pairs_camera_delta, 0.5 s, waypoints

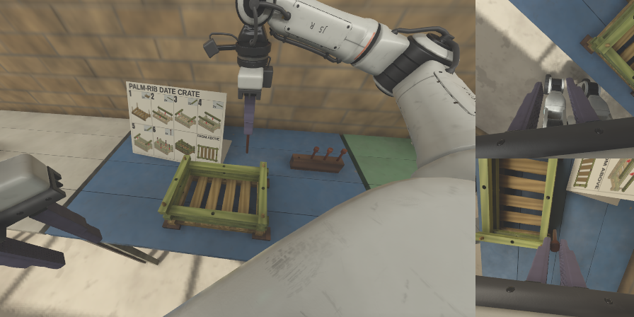R 32 -89 456, 1 67 74, 12 -74 66, 16. L -271 146 264, 0 66 75, 72 -52 46, 42. Base. Camera 1332, 0 -67 -75

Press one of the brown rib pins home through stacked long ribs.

R: position x=-73 y=+33 z=+5 rotation rx=-0.1 ry=-0.2 rz=+0.1 grip=-16 | L: position x=+0 y=+0 z=+0 rotation rx=+0.0 ry=+0.0 rz=+0.0 | base forward=+0 left=+0 turn_left=+0.0
